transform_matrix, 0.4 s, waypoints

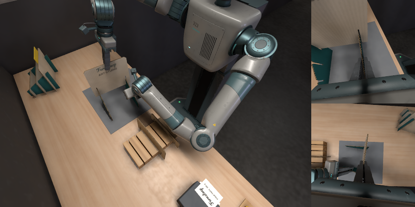R 564 -216 251, 21 -2 -98, -11 -99 -1, 3. L 493 -136 61, -6 -57 -82, -99 11 0, 11. Base. Camera 743 389 773, -36 -44 -82, -78 62 1
right matrix: 0.971 -0.114 0.212 0.564 -0.113 -0.993 -0.017 -0.216 0.213 -0.007 -0.977 0.251; gripper: 0.003
left matrix: -0.094 -0.994 -0.063 0.493 -0.816 0.113 -0.568 -0.136 0.571 -0.002 -0.821 0.061; gripper: 0.011
base: 0.000 0.000 0.000

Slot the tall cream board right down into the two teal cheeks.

right matrix: 0.971 -0.111 0.213 0.564 -0.110 -0.994 -0.019 -0.216 0.213 -0.005 -0.977 0.247; gripper: 0.000
left matrix: -0.096 -0.993 -0.067 0.494 -0.816 0.117 -0.566 -0.133 0.570 0.000 -0.822 0.065; gripper: 0.028
